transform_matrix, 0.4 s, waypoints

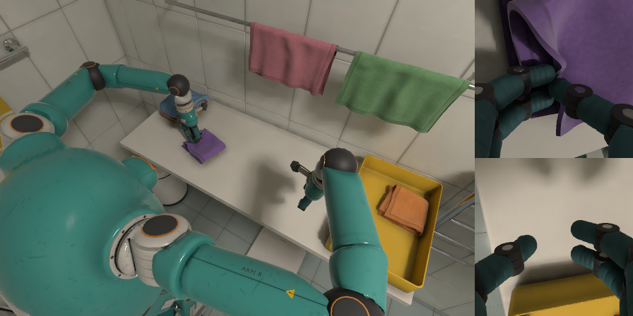R 409 -382 988, 17 19 -97, 98 2 18, 28, tips 0 -23 146, 12 22 147, -12 22 147. L 440 86 895, -5 -15 -99, -28 -95 16, 0, tips 0 5 142, 12 -7 145, -12 -7 144. Base. Camera -9 -459 1667, 48 37 -79, 58 -81 -2
right matrix: -0.057 0.984 0.168 0.409 0.981 0.024 0.194 -0.382 0.187 0.176 -0.966 0.988; gripper: 0.028; thumb: 0.000 -0.023 0.146; index: 0.012 0.022 0.147; middle: -0.012 0.022 0.147
left matrix: 0.958 -0.282 -0.046 0.440 -0.285 -0.946 -0.153 0.086 0.000 0.160 -0.987 0.895; gripper: 0.000; thumb: 0.000 0.005 0.142; index: 0.012 -0.007 0.145; middle: -0.012 -0.007 0.144
base: 0.000 0.000 0.000

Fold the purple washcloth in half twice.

right matrix: -0.057 0.984 0.168 0.409 0.981 0.024 0.195 -0.383 0.187 0.176 -0.966 0.988; middle: -0.012 0.022 0.146
left matrix: 0.958 -0.281 -0.047 0.440 -0.285 -0.945 -0.163 0.084 0.001 0.169 -0.986 0.894; thumb: 0.000 0.000 0.141; index: 0.012 -0.002 0.143; middle: -0.012 -0.002 0.143
